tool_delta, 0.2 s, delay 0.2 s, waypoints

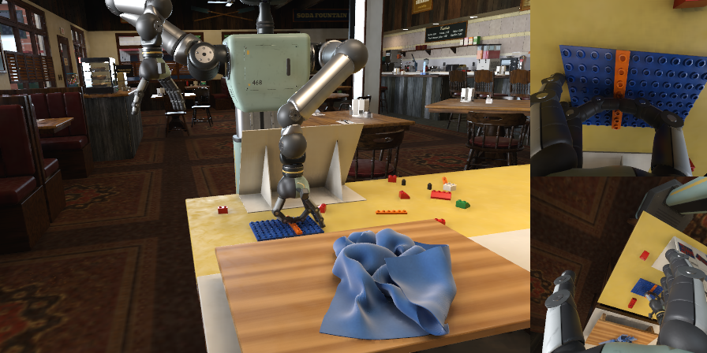R -334 101 1230, 0 100 0, 74 0 67, 126, tips 0 -75 145, 23 74 147, 0 74 147, -23 74 147. L 68 437 1072, -1 100 -1, -98 -1 -22, 0, tips 0 8 126, 23 -81 143, 0 -4 127, -23 -84 143. Base. Camera 450, -1 26 97, 100 3 0

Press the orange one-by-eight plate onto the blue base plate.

R499500500500500500500 L500498491501499499505t500510504i500491494m500490503r500489492 B500500500
